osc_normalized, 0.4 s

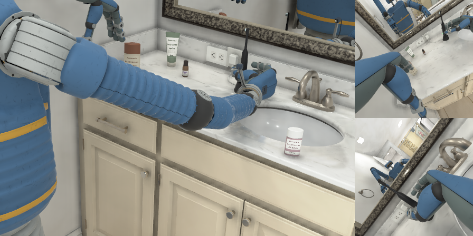R 1057 -212 100, 53 84 -7, 85 -53 2, 59, tips 26 32 198, 37 117 200, 7 117 199, -22 118 194. L 698 196 198, 0 0 -100, -100 0 0, 154, tips 26 17 196, 37 -167 198, 7 -168 200, -22 -169 194. Camera -671 -1168 825, 73 53 -44, 61 -79 5

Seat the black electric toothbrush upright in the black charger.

[-0.246, -0.285, 0.167, 0.000, 0.000, 0.001, 0.02, -0.001, -0.045, 0.000, 0.000, 0.048, 0.000, 0.000, 0.048, 0.000, 0.000, 0.047, 0.000, -0.001, 0.000, 0.001, 0.000, 0.000, 0.001, -1.00, 0.000, 0.000, 0.000, 0.000, 0.000, 0.000, 0.000, 0.000, 0.000, 0.000, 0.000, 0.000]
